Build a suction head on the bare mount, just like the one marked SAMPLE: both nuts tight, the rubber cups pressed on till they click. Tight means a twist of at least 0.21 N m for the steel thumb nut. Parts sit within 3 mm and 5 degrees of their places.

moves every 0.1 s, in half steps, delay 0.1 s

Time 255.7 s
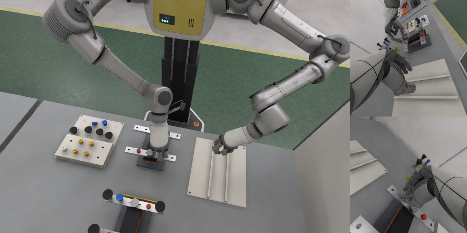C553 R498685345500600500501500400009t516537634i525563635m506561635r489546560e430579392 L561683350500600500598500519040t514477634i526421635m507421635r489457571e646607411

R497498504t500515495
Rt500515495
R497496504t500515495
R497496504t499515495
R497498504t499515495
Rt499515495
R497500504496500501500t499515495m500493496
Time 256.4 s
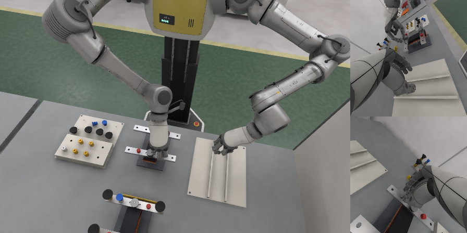C553 R498684346500600500501500400009t516537634i525563635m506561635r489546560e430578392 L561683350500600500598500519040t514477634i526421635m507421635r489457571e646607411

R499502506491500505500t499515495
R499506506491500505500t499515495
R499506506t499515495
R497506504498500500500t499515495
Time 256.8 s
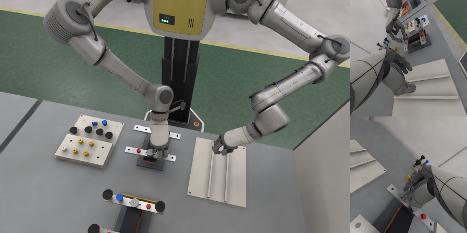C553 R498685346497600495501495400009t516537634i525563635m506561635r489546560e431580392 L561683350500600500598500519040t514477634i526421635m507421635r489457571e646607411

R497506504t499515495
R498504502t499515495
Rt499515495
Rt499515495
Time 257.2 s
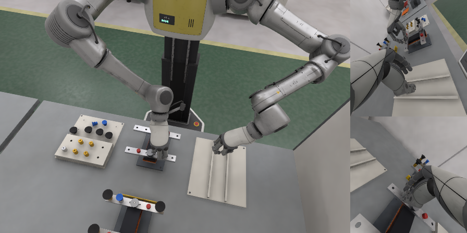C553 R498687346497600494501494400009t516537634i525563635m506561635r489546560e430582392 L561683350500600500598500519040t514477634i526421635m507421635r489457571e646607411

Rt499515495m500494497
Rt499515495
R497502504t499515495
R498508502t499515495
R498512502t499515495
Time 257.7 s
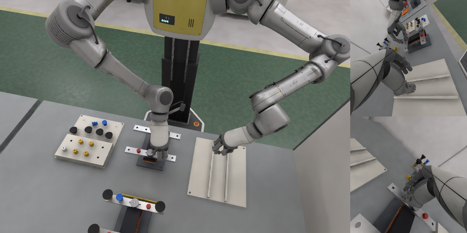C553 R498688346497600494501494400009t516537634i525563635m506561635r489546560e430583392 L561683350500600500598500519040t514477634i526421635m507421635r489457571e646607411

R498514502500500502500t499515495
R498510502t498515495
R498504502t498515495
Rt498515495e509498497
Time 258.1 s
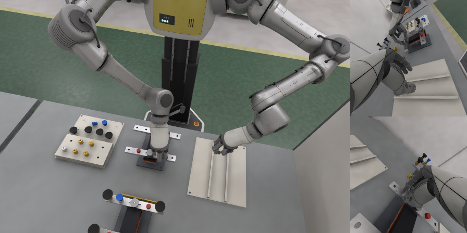C553 R498690346496600494501494400009t516537634i525563635m506561635r489546560e431585392 L561683350500600500598500519040t514477634i526421635m507421635r489457571e646607411

Rt498515495
Rt498515495
Rt499508498i499496499m500497499
Rt500501500i500500501m500500501
Rt500499500i500501500m500501500
hold
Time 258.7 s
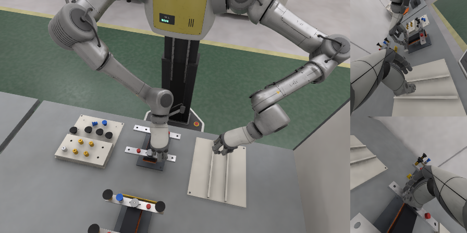C553 R498690346496600494501494400011t516536634i526564636m506562635r489546560e432584392 L561683350500600500598500519040t514477634i526421635m507421635r489457571e646607411

Rt500500499i500501499m500501499
Rt500499500m500502500
Rt499496500i500505500m500506500
Rt499491500i500508500m500511500r500498505
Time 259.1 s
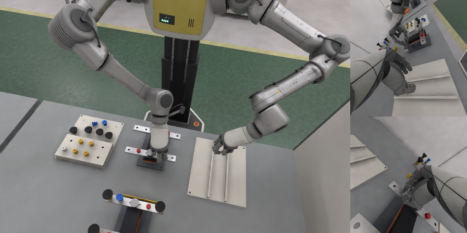C553 R498691346496600494501494400014t516534634i526566635m506563635r489546560e432584392 L561683350500600500598500518040t514477634i526421635m507421635r489457571e646607411

Rt499493500r500499506
Rt499497500r500499506
Rr500499506
hold
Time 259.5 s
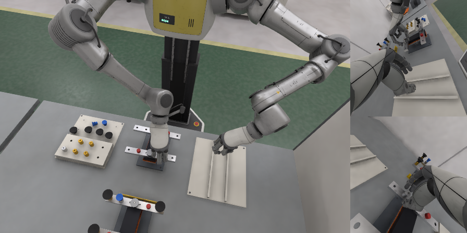C553 R498691346496600494501494400030t515527634i526573635m506574635r489544568e432584392 L561683350500600500598500519040t514477634i526421635m507421635r489457571e646607411

R498482502r500499503
R497454504m501500500
R479446507r500500501
R442460508e455464515
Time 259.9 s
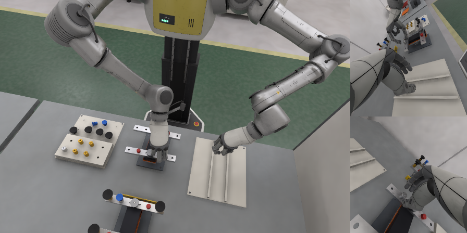C553 R497684346497600494501494400030t515528634i526573635m507574635r489543571e431581392 L561683350500600500598500518040t514477634i526421635m507421635r489457571e646607411

R411480509502502498500e433476523
R394496513e418488531
R390506514e419498535
R392512512502500498500e420504539
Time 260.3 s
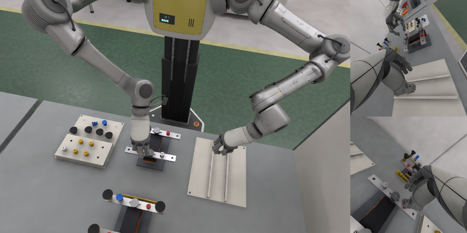C553 R478681348497600495500495400030t515528634i526573635m507574635r489544571e416575397 L560682350500600500598500518040t514477634i526421635m507421635r489457571e646607411

R394512513e413514548
R392508514502502498500e411520556
R390508514
R390508512
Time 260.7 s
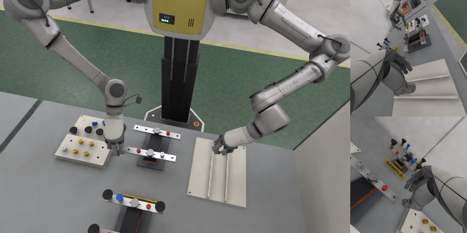C553 R455684350498600496500496400030t515528634i526573635m507574635r489544571e397577408 L561683350500600500598500519040t514477634i526421635m507421635r489457571e646607411

R390508512502502500500e440500555
R390508512e449496552
R390508514502502498500e450500557
R392508516e454498555
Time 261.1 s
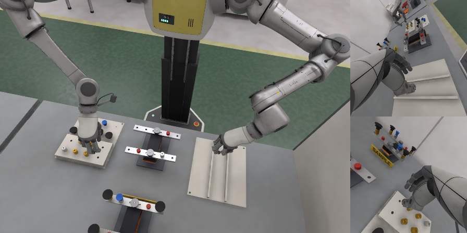C553 R427686353498600498499498400030t515528634i526573635m507574635r489544571e379577425 L561683350500600500598500519040t514477634i526421635m507421635r489457571e646607411

R391510518e459500554
R392510514
R392512512502502498500
R395510511
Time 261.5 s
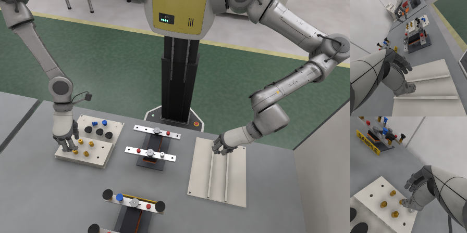C553 R407688355499600498498498400030t515528634i526573635m507574635r489544571e372577434 L560683350500600500598500518040t514477634i526421635m507421635r489457571e646607411

R417518510
R454536510
R483536507
R497520504
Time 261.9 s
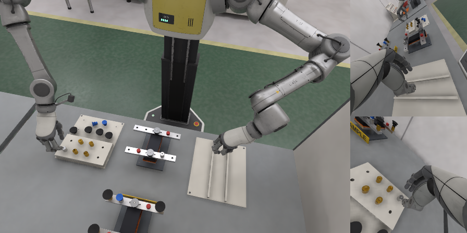C553 R392694357500600499498499400030t515528634i526573635m507574635r489544571e367582442 L560683350500600500598500519040t514477634i526421635m507421635r489457571e646607411

hold
hold
hold
hold
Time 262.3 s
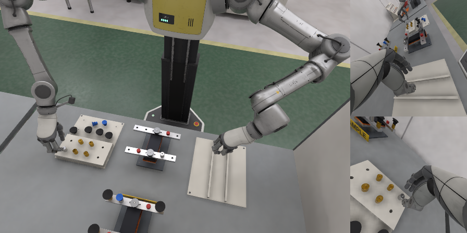C553 R392696357499600499498499400030t515528634i526573635m507574635r489544571e367585442 L560683350500600500598500518040t514477634i526421635m507421635r489457571e646607411

hold
R502498500
hold
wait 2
R502520502
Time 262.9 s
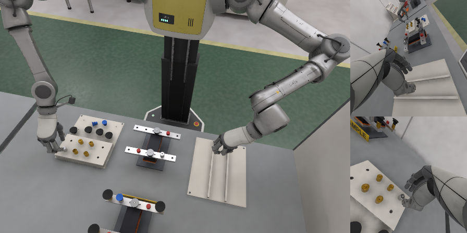C553 R392696357499600499498499400030t515528634i526573635m507574635r489544571e367585442 L560683350500600500598500519040t514477634i526421635m507421635r489457571e646607411

R500538502
R498538502
R500528500500500500500e508526487
R502518500
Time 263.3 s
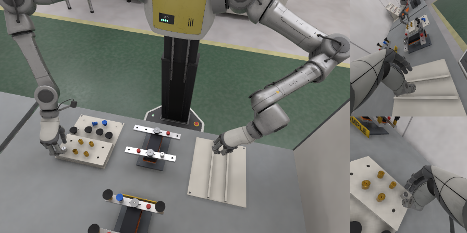C553 R392702357499600499498499400030t515528634i526573635m507574635r489544571e368591442 L560683350500600500598500519040t514477634i526421635m507421635r489457571e646607411

R502508500
R502504502
R500502502
hold
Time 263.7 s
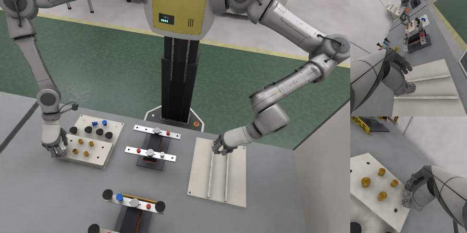C553 R392705357499600499498499400030t515528634i526573635m507574635r489544571e368593441 L560683350500600500598500519040t514477634i526421635m507421635r489457571e646607411

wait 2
Rt500503500i500498500m500498500
Rt501504500i500496500m500496500
Rt501504500
Rt501504500i500496500m500496500
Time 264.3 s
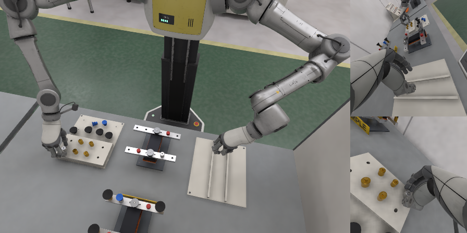C553 R392705357499600499498499400026t515530634i526571635m507572635r489544571e368594441 L560683350500600500598500519040t514477634i526421635m507421635r489457571e646607411

Ri500496500m500496500
Rt500503500i500496500
Rt500503500i500496500m500496500
Rt500503500i500496500m500496500
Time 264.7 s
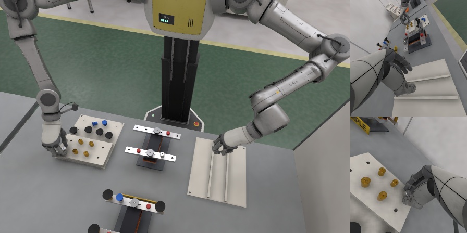C553 R392705357499600499498499400017t516534634i526566635m507567635r489544571e368594441 L560683350500600500598500519040t514477634i526421635m507421635r489457571e646607411

Rt501503500i500496500
Rt500499500i500501500
Rt500506498i499498499r500500499
Rt501512496i499495498m499496498r500500497
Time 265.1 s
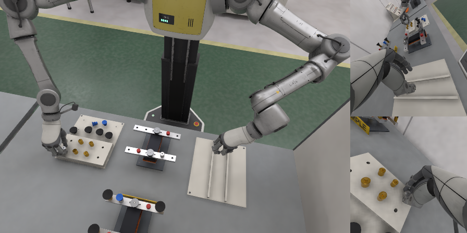C553 R392705357499600499498499400013t516535634i526564636m507564635r489544571e368594441 L560683350500600500598500519040t514477634i526421635m507421635r489457571e646607411

Rt501515496i499493498m499495498
R502494500t501513496m499494497r500500497
R502478500t501512496i498492497r500500497
R504454503t501512496i498491497m500493497r500500497
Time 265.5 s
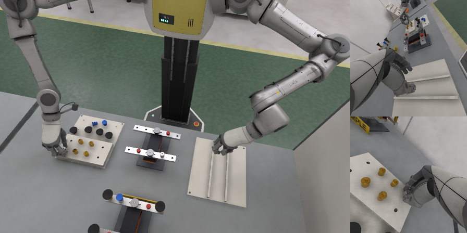C553 R392705357499600499498499400010t517538634i526564635m506564635r489544568e368593441 L560683350500600500598500519040t514477634i526421635m507421635r489457571e646607411

R521442508t501513496r500500497
R550446516t501514495r500501497
R578458521t501515495r500501497e514458476
R591470523t501515495r500501497e517472470
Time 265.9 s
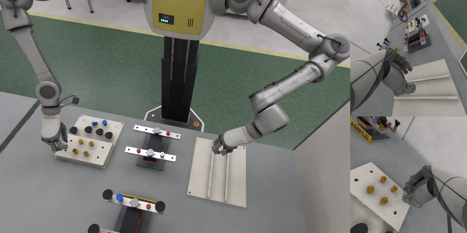C553 R397695358499600499498499400009t516538634i526563635m507563634r489544564e368584441 L560683350500600500598500519040t514477634i526421635m507421635r489457571e646607411

R597480524502498500500t500514495i498491497e520486467
R599482525t500514495r500501498e522492463
R597480524t500514496e527490458
R597480524500498500500t500514496r500502499e525500462
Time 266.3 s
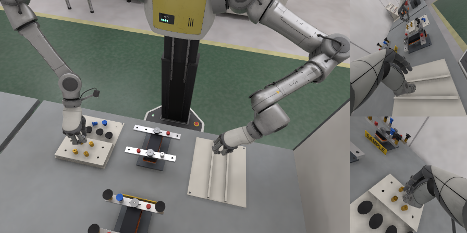C553 R418690363499600499498499400009t517538633i526564635m507563634r489545561e371580435 L560683350500600500598500518040t514477634i526421635m507421635r489457571e646607411

R599478525t500514496e522512465
R599480527t500515495e527514460
R599480527500498498500t500515495e536510453
R601480527t500515495e545508447
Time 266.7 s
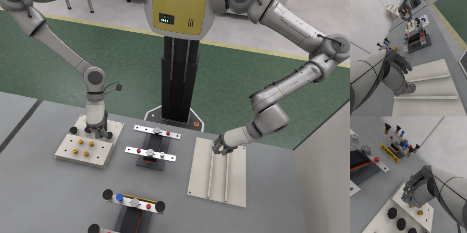C553 R439685368499600499499499400009t516538634i526563635m507563634r489547560e377581427 L560683350500600500598500518040t514477634i526421635m507421635r489457571e646607411

R603482527500498500500t500514495e555510440
R601482525t500514495e559508437
R597480524t500514495e565508440
R593480526t500514495e566510444
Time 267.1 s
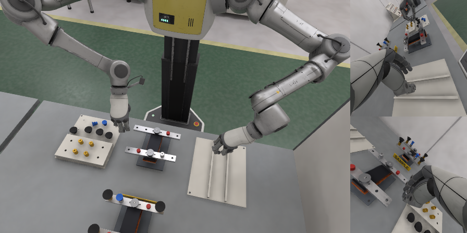C553 R462681373500600499500499400009t516538634i526564635m507563634r489547560e388583415 L560683350500600500598500518040t514477634i526421635m507421635r489457571e646607411

R574492520500498500500t499514495e558514455
R546514516t499514495
R523524510t499514495
R505520505t499514495
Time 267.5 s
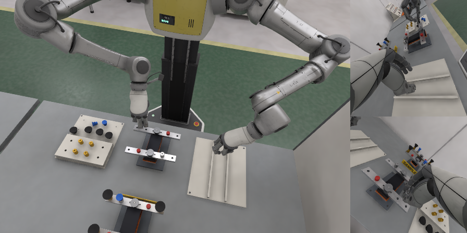C553 R478681377499600499501499400009t517538634i526564635m507563634r489547560e400587405 L561683350500600500598500519040t514477634i526421635m507421635r489457571e646607411

R499512504t499514495
R498506502t499514495
R498502502t499514495
Rt499514495
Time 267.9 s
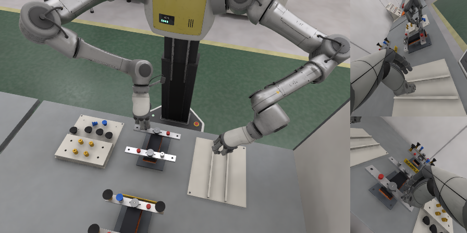C553 R479684378499600499501499400009t517538634i526564635m507563634r489547560e401590405 L560683350500600500598500518040t514477634i526421635m507421635r489457571e646607411

Rt499514495
Rt499514495
Rt499514495m500495498
Rt499514495
Rt498514496
R498498502t498514496
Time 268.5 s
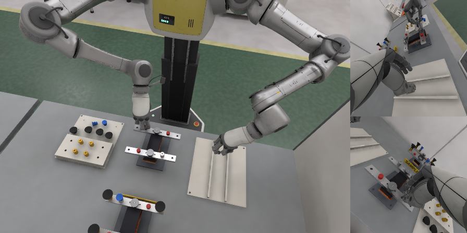C553 R479684378499600499501499400009t517538634i526564635m507563634r489547560e401590405 L561683350500600500598500519040t514477634i526421635m507421635r489457571e646607411

Rt498514496
R497498504t498514495
Rt498514495
Rt498514495
R498500502t498514495i498490497
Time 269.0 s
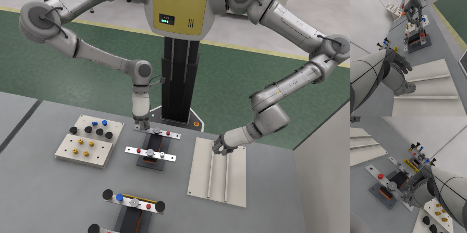C553 R479684378499600499501499400009t516538634i526564635m507563634r489547560e401590405 L561683350500600500598500519040t514477634i526421635m507421635r489457571e646607411

R497502504498500500500t498514495
R497504506496500499500t498514495
R499506506496500499500t498514495
R499508504t498514495
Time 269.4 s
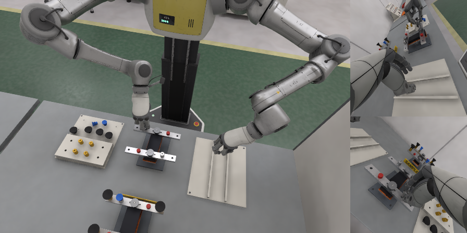C553 R479685378500600497501497400009t516538634i526563636m507563634r489547560e400592405 L561683350500600500598500519040t514477634i526421635m507421635r489457571e646607411

R500508502t498514495
R500508502t498514495
Rt498514495
Rt498514495
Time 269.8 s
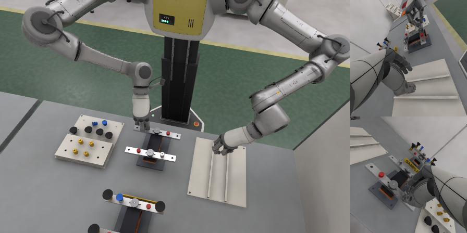C553 R479687378500600497501497400009t516538634i526563636m507563634r489547560e401594405 L561683350500600500598500519040t514477634i526421635m507421635r489457571e646607411

Rt498514495
Rt497514495
R497500504t497514495
R498506502t497514495i498490496
R498512502498500500500t497514495e502504498
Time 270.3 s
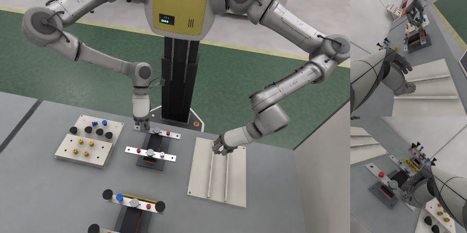C553 R479688378500600497501497400009t516538634i526563636m507563634r489547560e401595406 L561683350500600500598500519040t514477634i526421635m507421635r489457571e646607411

R498514502t497514495
R499512504498500498500t497514495
Rt497515495
R498500502t497514495
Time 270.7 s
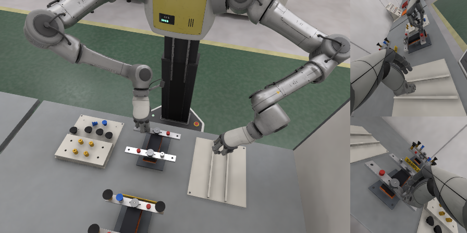C553 R479690378500600496501496400009t516537634i526563635m507563634r489547560e401596406 L561683350500600500598500518040t514477634i526421635m507421635r489457571e646607411

Rt497514495
Rt497514495
Rt498511497i498493498m500497499
Rt499504499i499498499m500499499
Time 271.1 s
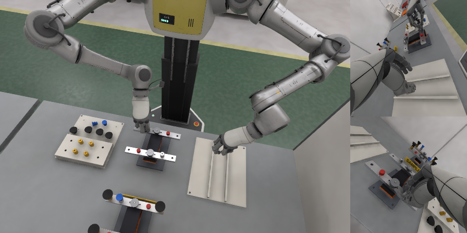C553 R479691378501600496501496400009t516537634i526563635m507562634r489547560e401597406 L561683350500600500598500518040t514477634i526421635m507421635r489457571e646607411

Rt500499500i500501500m500501500
hold
Rt500499500i500501500m500501500
Rm500501500
Rt500497500i500503500m500503500
Rt499493500i500508500m500508500r500498503
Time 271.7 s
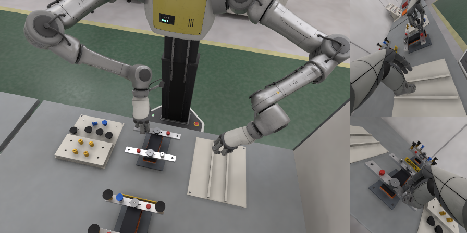C553 R479691378501600496501496400014t516535634i526565635m507565634r489547560e401597406 L561683350500600500598500519040t514477634i526421635m507421635r489457571e646607411

Rt499492500i500508500m500508501r500497507
Rt499495500r500497507
Ri499502500r500499506
Rm500501500r500500504
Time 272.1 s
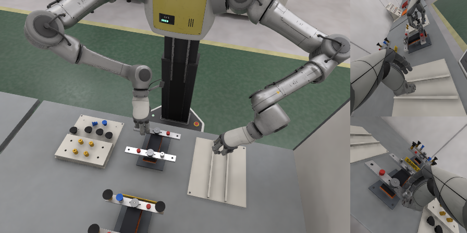C553 R479691378501600496501496400029t515528634i526573635m507573635r489544567e401597406 L561683350500600500598500519040t514477634i526421635m507421635r489457571e646607411

R499494504r500500503
R497472504
R492450501500498500500r500500501
R468452495500492500500e469446517
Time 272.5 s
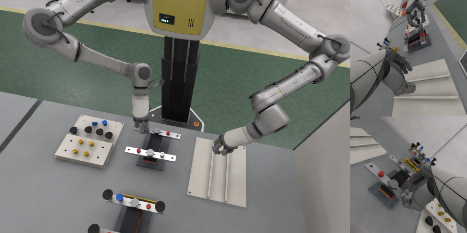C553 R479687378501600496501496400030t515527634i525573635m507574635r489544571e400595406 L561683350500600500598500519040t514477634i526421635m507421635r489457571e646607411

R441468488500488500500e450446532
R418490482502482502500e435458550
R406506480502478500500e431468561
R402514481502478500500
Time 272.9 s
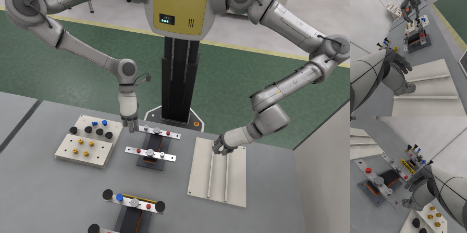C553 R465682374500600496512497401030t515527634i525573635m507574635r489544571e390585413 L561682350500600500598500519040t514477634i526421635m507421635r489457571e646607411

R403516484502478500500
R404512482502478500500
R404512482502478500500e461486552
R404514482500478500500e468490545
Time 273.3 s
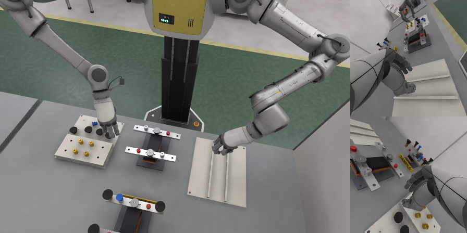C553 R444685370500600498529498404030t515527634i525573635m507574635r489544571e377580427 L560683350500600500598500519040t514477634i526421635m507421635r489457571e646607411

R404516480500478500500e473500540
R406520480502480500500e476512536
R414522482502482498500
R445532491500488498500
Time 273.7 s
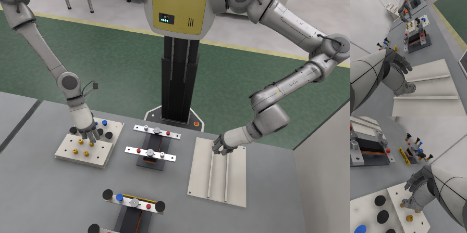C553 R424689365500600499544499410030t515527634i525573635m507574635r489544571e370580436 L560683350500600500598500519040t514477634i526421635m507421635r489457571e646607411

R476540498
R496526501
hold
R502498502500500502500
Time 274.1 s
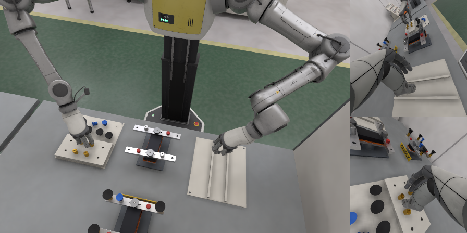C553 R418696364500600499548499412030t515527634i525573635m507574635r489544571e369587440 L560683350500600500598500519040t514477634i526421635m507421635r489457571e646607411

hold
hold
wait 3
R502498500
hold
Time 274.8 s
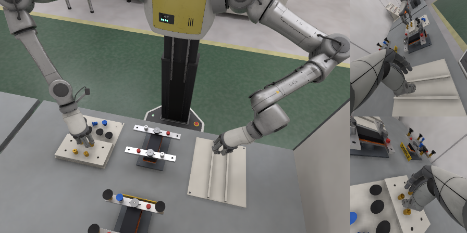C553 R418696364500600499548500412030t515527634i525573635m507574635r489544571e369587439 L560683350500600500598500519040t514477634i526421635m507421635r489457571e646607411

hold
hold
R500520502
R500540502
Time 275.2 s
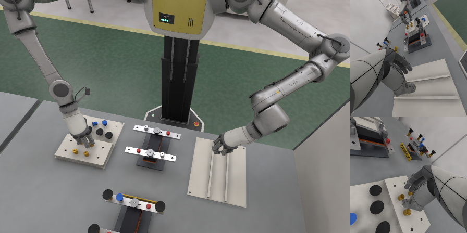C553 R418696364500600499548500412030t515527634i525573635m507574635r489544571e369587439 L560683350500600500598500518040t514477634i526421635m507421635r489457571e646607411

R502540502
R502530502
R502518502
R502510502
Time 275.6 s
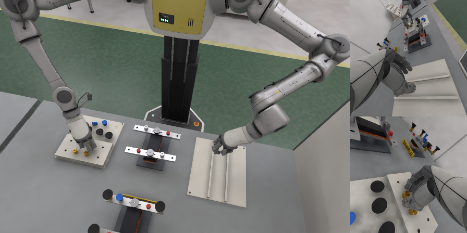C553 R419705364500600500548500412030t515527634i525573635m507574635r489544571e370595439 L560683350500600500598500519040t514477634i526421635m507421635r489457571e646607411

hold
R500500502
hold
hold
hold
